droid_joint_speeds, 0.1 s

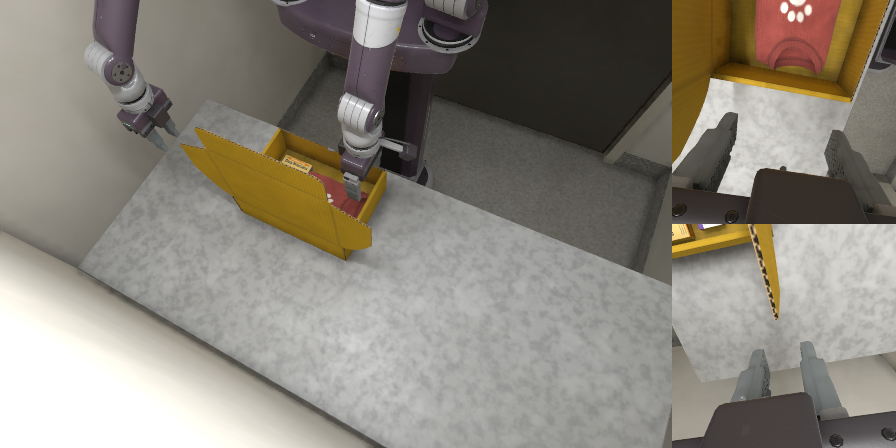R joints 13 40 7 91 0 42 -102, 499 -292 271, 0 1 -100, 100 -3 0, 31. L joints -7 28 14 117 1 21 -85, 395 144 239, 0 -1 -100, -100 2 0, 82. Torso joints 884. Base. Camera 808 362 1047, -33 -25 -91, -45 89 -8

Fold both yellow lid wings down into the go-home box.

[0.00, 0.00, 0.00, 0.00, 0.00, 0.00, 0.00, 0.67, 0.44, -0.05, -0.07, -0.07, -0.05, 0.21, -0.39, 0.15, 0.000, 0.000, 0.000, 0.00]
